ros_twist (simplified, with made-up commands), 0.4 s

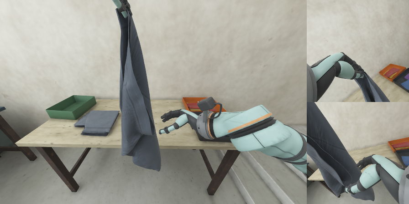R 438 -33 1134, 8 87 -48, 98 -16 -12, 61, tips 13 2 105, 18 76 105, 3 76 105. L 509 67 1426, 38 -47 -80, -86 13 -49, 0, tips 12 -34 106, 18 -43 106, 3 -43 106. Base. Head 0 18. Camera 183 0 1351, 88 0 -48, 0 -100 0

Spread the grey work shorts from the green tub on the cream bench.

right_twist: {linear: {x: 0.000, y: 0.000, z: 0.000}, angular: {x: 0.00, y: 0.00, z: 0.00}}
right_gripper: {position: 0.061}
right_thumb: {thumb_x: 0.000, thumb_y: 0.000, thumb_z: 0.000}
right_index: {index_x: 0.000, index_y: 0.000, index_z: 0.000}
right_middle: {middle_x: 0.000, middle_y: 0.000, middle_z: 0.000}
left_twist: {linear: {x: 0.000, y: 0.000, z: 0.000}, angular: {x: 0.00, y: 0.00, z: 0.00}}
left_gripper: {position: 0.000}
left_thumb: {thumb_x: 0.000, thumb_y: 0.000, thumb_z: 0.000}
left_index: {index_x: 0.000, index_y: 0.000, index_z: 0.000}
left_middle: {middle_x: 0.000, middle_y: 0.000, middle_z: 0.000}
cmd_vel: {linear: {x: 0.000, y: 0.000}, angular: {z: 0.000}}
head: {pan: 0.00, tilt: 0.00}
